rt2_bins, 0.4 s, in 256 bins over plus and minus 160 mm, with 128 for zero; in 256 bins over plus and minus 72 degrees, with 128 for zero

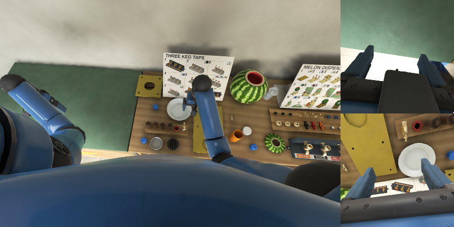R 453 -86 222, 0 0 -100, 0 100 0, 94. L 375 637 237, 0 0 -100, 0 -100 0, 94. Base. Camera 90 6 954, 40 4 -91, 9 -100 0

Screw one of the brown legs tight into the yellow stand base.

0 119 181 119 129 126 154 103 128 128 128 128 128 128 0 128 128 128
